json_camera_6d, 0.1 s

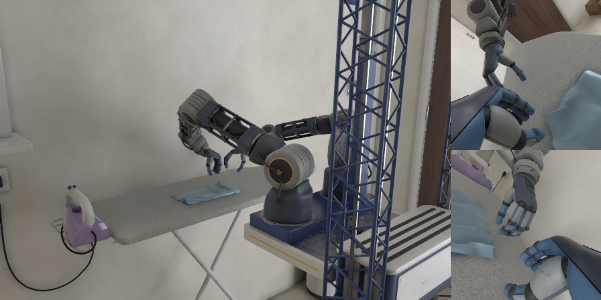R 33 78 1892, -32 95 6, -95 -32 4, 40, tips 13 13 104, 18 65 105, 3 66 105, -11 66 103. L -47 93 1825, 4 96 29, -73 23 -65, 22, tips 12 -22 104, 17 -56 106, 3 -57 105, -10 -57 102. Camera 1498, 0 -97 -25
{"right": {"position": [0.033, 0.078, 1.892], "rotation": [-0.055, 0.045, -0.997, -0.946, -0.323, 0.037], "gripper": 0.040, "thumb": [0.013, 0.013, 0.104], "index": [0.018, 0.065, 0.105], "middle": [0.003, 0.066, 0.105], "ring": [-0.011, 0.066, 0.103]}, "left": {"position": [-0.047, 0.093, 1.825], "rotation": [0.686, 0.183, -0.704, -0.726, 0.227, -0.649], "gripper": 0.022, "thumb": [0.012, -0.022, 0.104], "index": [0.017, -0.056, 0.106], "middle": [0.003, -0.057, 0.105], "ring": [-0.010, -0.057, 0.102]}}

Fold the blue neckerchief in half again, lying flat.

{"right": {"position": [0.044, 0.079, 1.895], "rotation": [-0.152, 0.004, -0.988, -0.946, -0.290, 0.144], "gripper": 0.040, "thumb": [0.013, 0.013, 0.104], "index": [0.018, 0.065, 0.105], "middle": [0.004, 0.065, 0.105], "ring": [-0.011, 0.066, 0.103]}, "left": {"position": [-0.037, 0.101, 1.833], "rotation": [0.678, 0.185, -0.712, -0.734, 0.225, -0.641], "gripper": 0.022, "thumb": [0.013, -0.022, 0.104], "index": [0.017, -0.056, 0.106], "middle": [0.003, -0.057, 0.105], "ring": [-0.010, -0.057, 0.102]}}
